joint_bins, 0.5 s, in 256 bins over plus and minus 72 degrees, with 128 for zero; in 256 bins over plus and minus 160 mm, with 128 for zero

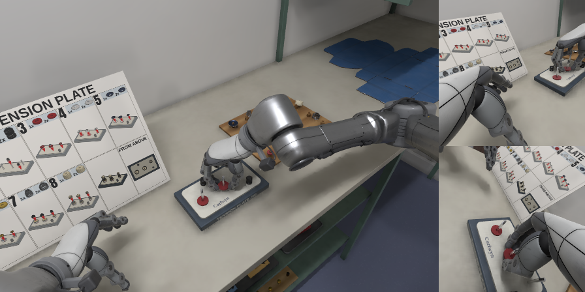R joints 39 54 -48 135 43 -75 43, 540 -142 44, 0 0 -100, 82 57 0, 21, tips 15 32 134, 26 67 135, 7 70 135, -11 45 64. L joints 62 75 -72 117 -106 26 -134, 532 127 78, -6 -45 -89, -91 40 -15, 104, tips 9 10 133, 25 -112 135, 6 -113 135, -11 -113 131. Torso joints 680. Base. Camera 189 160 601, 56 -47 -68, -67 -74 -4

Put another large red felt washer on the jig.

128 128 128 128 128 128 128 55 128 123 129 129 131 128 128 131 129 128 128 128 128 128 128 128 128 128 128 255 128 128 128 128 128 128 128 128 128 128 128 128 128 128 128 128
